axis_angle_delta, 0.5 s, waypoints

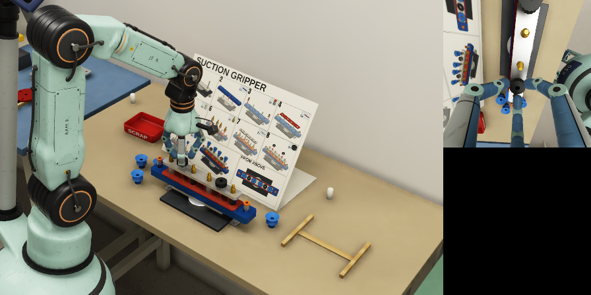R 302 27 981, -1 1 -100, -99 12 1, 28, tips 0 -23 146, 18 11 146, -18 12 146. Base. Camera -428 -1112 1966, 49 65 -58, 81 -59 2

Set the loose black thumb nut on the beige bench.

position: 0.0 0.0 0.3; rotation: -0.02 0.01 -1.00 34.8; gripper: 3.5; thumb: 0.0 -0.2 0.0; index: 0.4 0.2 0.1; middle: -0.3 0.1 0.0
base: 0.0 0.0 0.0
